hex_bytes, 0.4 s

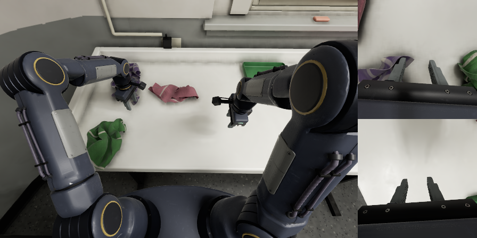R 211 579 382, 0 98 18, 1 -18 98, 40. L -232 647 524, 1 100 0, -34 1 -94, 48. Base. Head 0 56. Camera 681, 0 83 56, 100 0 0

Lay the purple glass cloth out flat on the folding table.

800800800800800800A397FD7AE7F68247EF803953800800800800800
